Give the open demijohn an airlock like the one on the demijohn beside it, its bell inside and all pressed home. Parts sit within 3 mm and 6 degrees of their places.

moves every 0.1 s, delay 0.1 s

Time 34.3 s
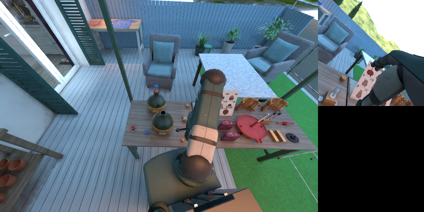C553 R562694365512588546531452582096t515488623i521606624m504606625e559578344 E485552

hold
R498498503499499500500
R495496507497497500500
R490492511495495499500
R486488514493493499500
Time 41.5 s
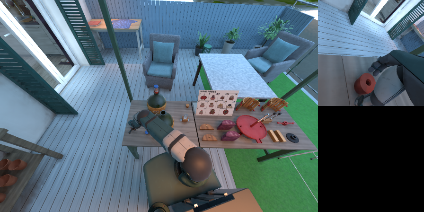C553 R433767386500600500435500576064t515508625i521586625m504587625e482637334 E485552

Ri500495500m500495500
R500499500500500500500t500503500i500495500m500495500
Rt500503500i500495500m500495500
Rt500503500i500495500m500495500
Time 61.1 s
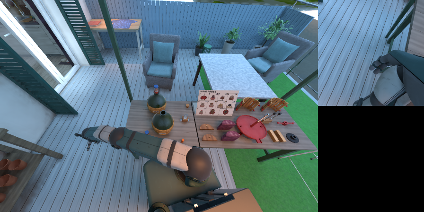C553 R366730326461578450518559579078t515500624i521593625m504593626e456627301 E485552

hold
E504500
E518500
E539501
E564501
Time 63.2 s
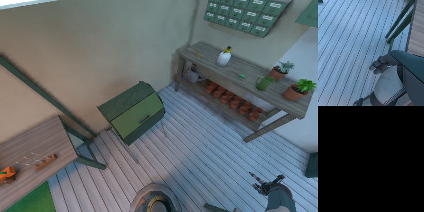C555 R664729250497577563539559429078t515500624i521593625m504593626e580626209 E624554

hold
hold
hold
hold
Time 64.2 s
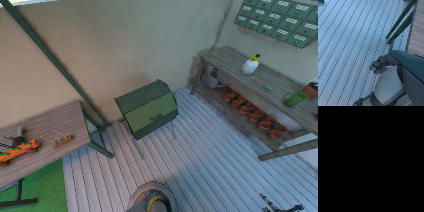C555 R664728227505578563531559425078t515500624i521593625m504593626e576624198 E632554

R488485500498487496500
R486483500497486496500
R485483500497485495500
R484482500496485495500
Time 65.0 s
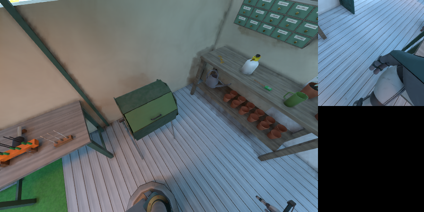C555 R652715227492583555566546440078t515500624i521593625m504593626e575597199 E632554

R486482501496485495500
R485483501495485495500
R485482501495485495500
R484482501495485495500
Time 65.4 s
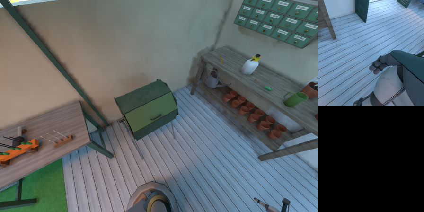C555 R646708227487587547581537454078t515500624i521593625m504593626e572587199 E632554

R484482501495485495500
R484482502495485495500
R484482502495485495500
R484482502494485495500
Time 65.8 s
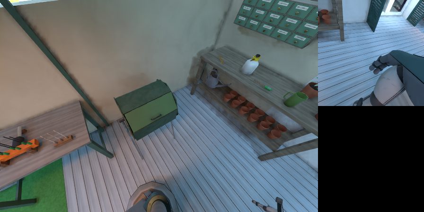C555 R640700227485592537591527470078t515500624i521593625m504593626e568577199 E632554

R483482502494485495500
R483482503494486495500
R483483503494486495500
R484483503494485494500
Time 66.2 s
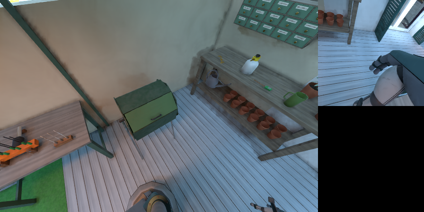C555 R633693227486596526598518488078t515500624i521593625m504593626e563568199 E632554

R484483502494485494500
R484483502494486494500
R484483503493486495500
R485482502493485494500
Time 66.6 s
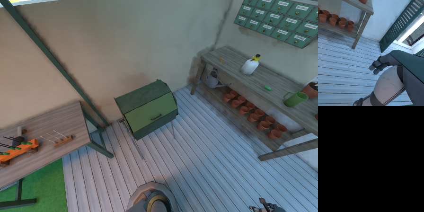C555 R627686227491598515599508508078t515500624i521593625m504593626e557560199 E632554

R485482502493486494500
R485484502494487495500
R487487502495489496500
R490490502496491496500
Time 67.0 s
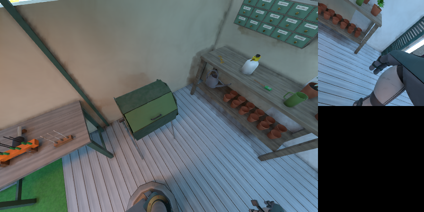C555 R621679227497600504596502526078t515500624i521593625m504593626e550553198 E632554

R493493502497494497500
R496496501
hold
hold
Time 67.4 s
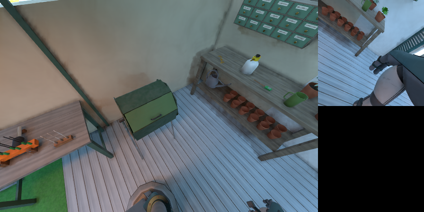C555 R619676228500600500594499533078t515500624i521593625m504593626e547550198 E632554

hold
E496499
E482497
E461494
E436491
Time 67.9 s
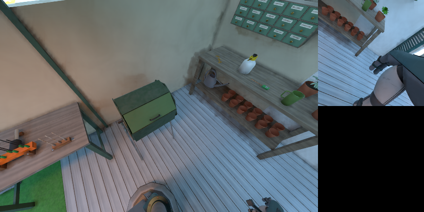C554 R619677232500600500593500536078t515500624i521593625m504593626e548550200 E630554

E410488
E386485
E364482
E346479
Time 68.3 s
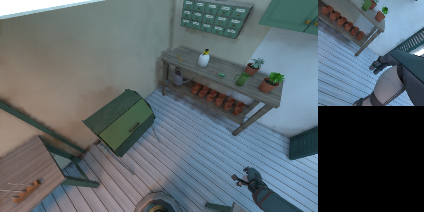C551 R611678274500600500573500568078t515500624i521593625m504593626e556551219 E608551

E332477
E321475
E315475
E314475
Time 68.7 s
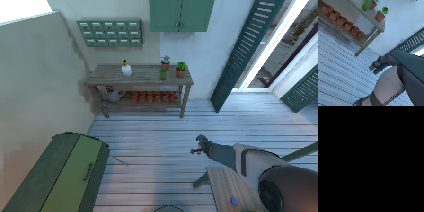C546 R556679334500600500512500599078t515500624i521593625m504593626e551553256 E568546

E317475
E324476
E336477
E351480
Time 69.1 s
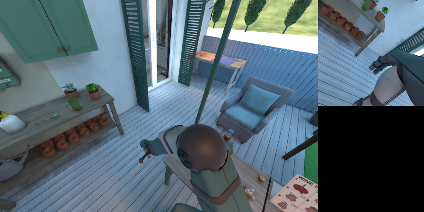C540 R469682342500600500440500580078t515500624i521593625m504593626e518556283 E524540

E371482
E393486
E418489
E446493
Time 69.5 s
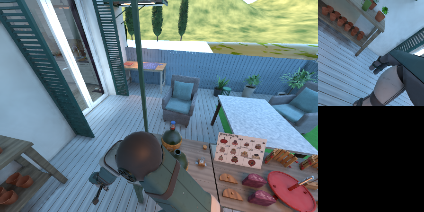C536 R415683309500600500407500537078t515500624i521593625m504593626e488557283 E493536

hold
hold
hold
hold
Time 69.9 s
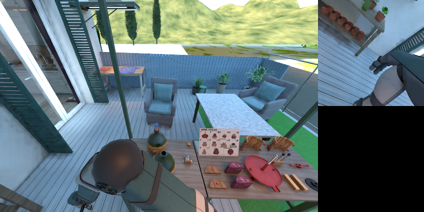C535 R404684296500600500403500524078t515500624i521593625m504593626e480558281 E485535

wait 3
B498500500
B489500500
B476500500
B463500500
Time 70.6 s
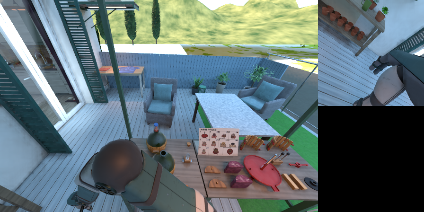C535 R404684295500600500403500524078t515500624i521593625m504593626e481558280 E485534

B452500500
B443500501
B437500501
B435500501
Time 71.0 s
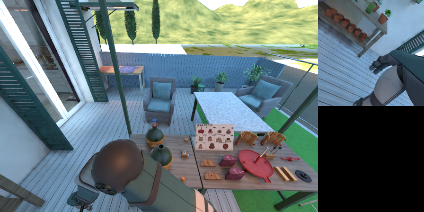C535 R404684295500600500403500524078t515500624i521593625m504593626e481558277 E485534

B435500500
B437500500
B443500500
B453500500
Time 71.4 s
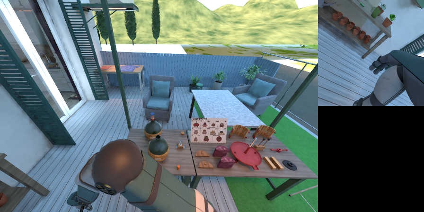C535 R404684296500600500403500524078t515500624i521593625m504593626e480558281 E485534

B464500500
B476500500
hold
hold
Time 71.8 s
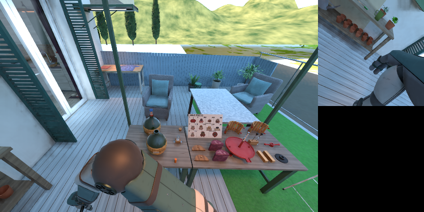C535 R404684296500600500403500524078t515500624i521593625m504593626e480558282 E485534

hold
hold
hold
hold
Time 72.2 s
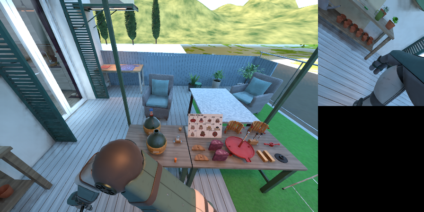C535 R404684295500600500403500524078t515500624i521593625m504593626e480558280 E485534

R500502501
R500505501e500505500
R500508500e501509500
R500511500e501512500
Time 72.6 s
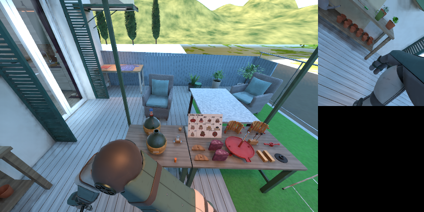C535 R404684296500600500403500524078t515500624i521593625m504593626e480558281 E485534

R500514500e500514500
R501518500e500518500
R501521500e500521500
R500524500e499523500
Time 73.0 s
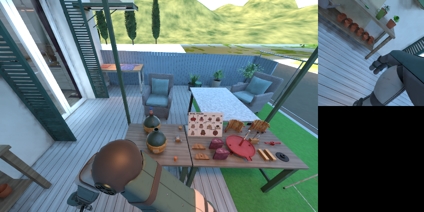C535 R404684296500600500403500524078t515500624i521593625m504593626e480558281 E485534

R500526500e497525501
R500525500e498524500
R500523500e499523500
R500521500e500522500
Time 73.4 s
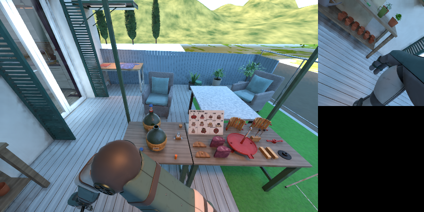C535 R404685296500600500403500524078t515500624i521593625m504593626e479559281 E485534

R500522500e500522500
R500522500e500522500
R501522500e500522500
R501521500e501521500
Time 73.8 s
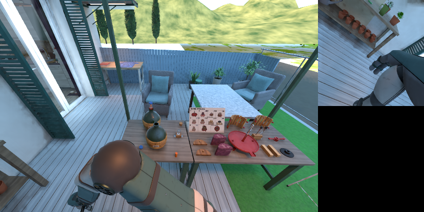C535 R404685296500600500403500524078t515500624i521593625m504593626e479559281 E485534

R501522500e500522500
R500521500e500521500
R500520500e500521500
R500521500e500521500
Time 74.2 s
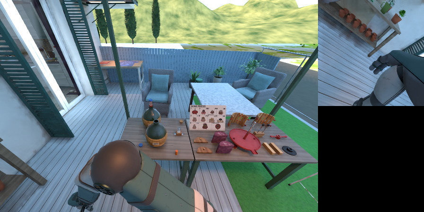C535 R404685296500600500403500524078t515500624i521593625m504593626e479560281 E485534

R500522500e500522500
R500521500e500522500
R500520500e501521500
R500522500e500522500
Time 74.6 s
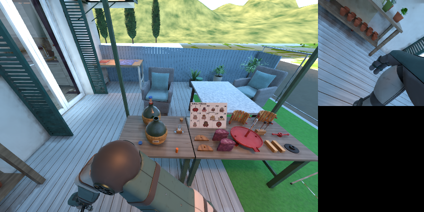C535 R404686296500600500403500524078t515500624i521593625m504593626e479560281 E485534

R500522500e500522500
R500522500e500522500
R501522500e500522500
R501522500e500522500
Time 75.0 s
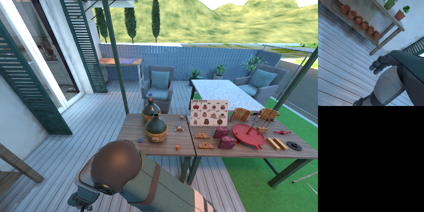C535 R404685296500600500403500524078t515500624i521593625m504593626e479559281 E485534

R500521500e500521500
R500520500e500520500
R500520500e500520500
R500519500e501520500
